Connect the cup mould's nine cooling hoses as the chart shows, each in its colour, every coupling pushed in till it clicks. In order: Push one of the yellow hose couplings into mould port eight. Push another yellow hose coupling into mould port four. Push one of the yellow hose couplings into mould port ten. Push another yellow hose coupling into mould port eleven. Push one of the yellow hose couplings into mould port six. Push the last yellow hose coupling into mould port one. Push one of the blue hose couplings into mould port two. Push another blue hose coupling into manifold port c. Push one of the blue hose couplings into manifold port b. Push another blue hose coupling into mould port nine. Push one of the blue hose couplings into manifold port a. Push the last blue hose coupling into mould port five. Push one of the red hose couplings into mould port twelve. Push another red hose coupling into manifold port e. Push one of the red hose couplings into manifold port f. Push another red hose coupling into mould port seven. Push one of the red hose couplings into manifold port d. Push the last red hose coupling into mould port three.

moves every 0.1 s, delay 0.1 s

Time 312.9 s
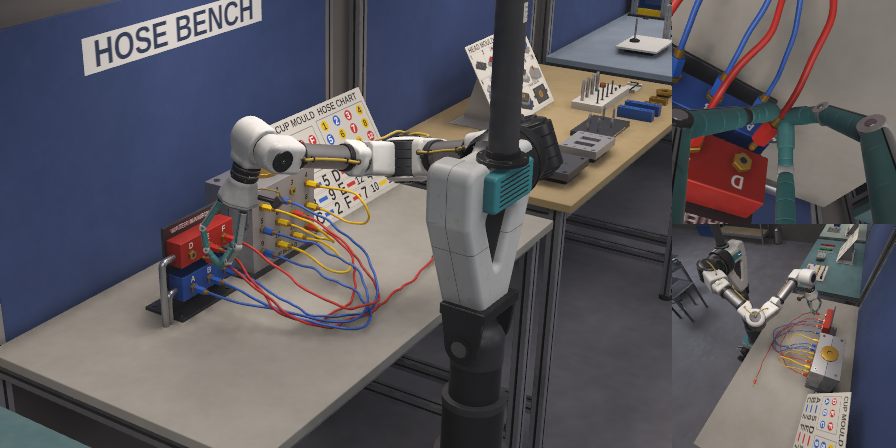C523 R439747773473596500453487413002t500489697i502504698m496504695e540700808

R487499507e493492498
R488498506
R489498507
R489498507
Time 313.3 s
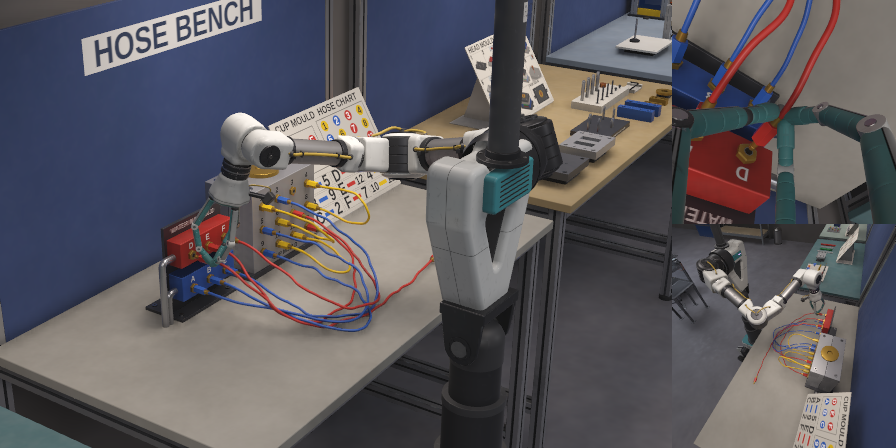C523 R435746775474597499454487412002t500489697i502504698m496504695e537698807

R488499508
R488498508
R486498510t500533485i460475473m533479480
R486498510t500537482i456472468m537476476
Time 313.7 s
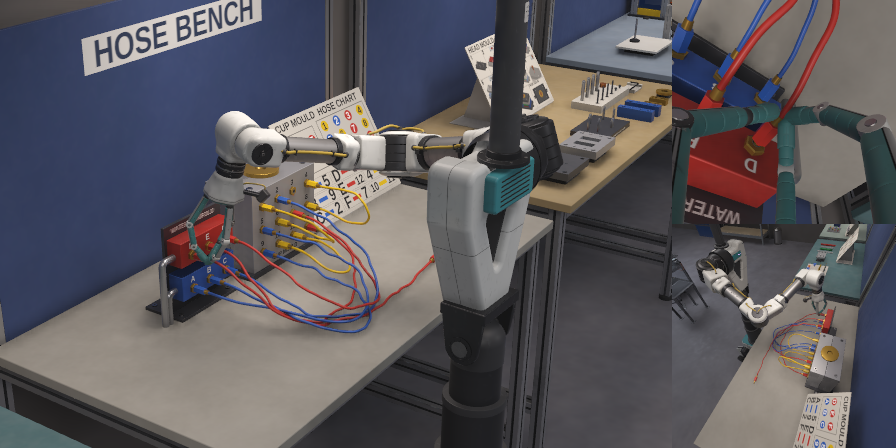C523 R433747777475597499455487412002t500489697i503504698m497504695e536697806

R486498512t500540479i452469462m541474471
R486498512
hold
hold
